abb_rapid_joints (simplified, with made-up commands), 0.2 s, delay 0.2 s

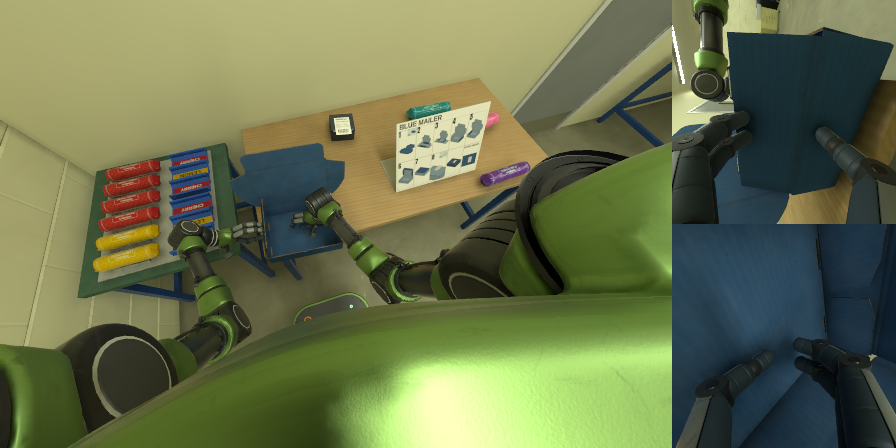R joints -21 4 85 2 -87 -49, 495 21 29, 24 64 -73, 24 69 68, 20, tips 0 -19 145, 12 18 146, -12 18 146. L joints 20 7 80 34 -99 -110, 472 165 106, -3 -97 -24, 2 24 -97, 71, tips 0 44 145, 12 -46 146, -12 -43 146. Torso joints 710. Base. Camera 86 -15 893, 39 -12 -91, -30 -95 0
T_ROB_R: MoveAbsJ [-21.0,4.2,85.2,2.1,-87.1,-49.4], v10, fine, tool0;
T_ROB_R: g_MoveTo 20.4;
T_ROB_R: Set_thumb [0.0,-19.1,145.3];
T_ROB_R: Set_index [11.5,18.5,146.3];
T_ROB_R: Set_middle [-11.5,18.4,146.4];
T_ROB_L: MoveAbsJ [19.8,6.8,80.0,33.9,-99.3,-110.0], v10, fine, tool0;
T_ROB_L: g_MoveTo 71.2;
T_ROB_L: Set_thumb [0.0,44.1,145.2];
T_ROB_L: Set_index [11.5,-45.5,146.2];
T_ROB_L: Set_middle [-11.5,-42.9,146.2];
Set_torso [710.2];
Set_base [0.0,0.0,0.0];

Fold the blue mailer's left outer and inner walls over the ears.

T_ROB_R: MoveAbsJ [-20.9,4.3,83.4,2.0,-85.8,-49.6], v40, fine, tool0;
T_ROB_R: g_MoveTo 50.5;
T_ROB_R: Set_thumb [0.0,-49.7,148.6];
T_ROB_R: Set_index [11.5,18.6,146.1];
T_ROB_R: Set_middle [-11.5,18.0,146.3];
T_ROB_L: MoveAbsJ [6.7,3.7,95.3,9.6,-100.7,-99.9], v500, fine, tool0;
T_ROB_L: g_MoveTo 60.2;
T_ROB_L: Set_thumb [0.0,36.1,144.2];
T_ROB_L: Set_index [11.5,-39.0,146.1];
T_ROB_L: Set_middle [-11.5,-36.9,146.2];
Set_torso [709.2];
Set_base [-0.1,0.1,0.0];
